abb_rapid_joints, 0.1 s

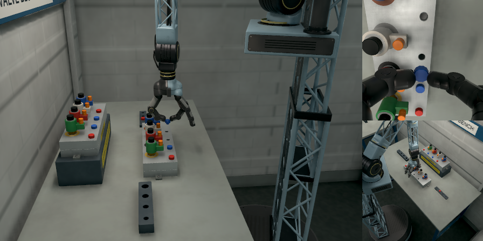R joints -33 53 -5 129 -64 -4 -105, 454 219 145, 0 0 -100, -94 -33 0, 14, tips 0 -21 158, 30 95 176, 0 16 161, -30 95 176. Torso joints 828. Base. Camera 123 1445 684, 20 -90 -39, -97 -23 1
MoveAbsJ [-33.2,53.1,-4.6,129.0,-64.0,-4.3,-105.1], vmax, fine, tool0;
g_MoveTo 13.9;
Set_thumb [0.0,-21.4,158.4];
Set_index [30.3,94.8,176.0];
Set_middle [0.0,15.9,160.6];
Set_ring [-30.3,94.9,175.9];
Set_torso [827.9];
Set_base [0.0,0.0,0.0];

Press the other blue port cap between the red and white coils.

MoveAbsJ [-38.6,57.8,-9.1,127.1,-59.0,-8.9,-107.1], vmax, fine, tool0;
g_MoveTo 0.2;
Set_thumb [0.0,-16.6,156.1];
Set_index [30.3,94.4,176.1];
Set_middle [0.0,8.8,157.4];
Set_ring [-30.3,94.5,176.1];
Set_base [0.1,0.1,0.0];
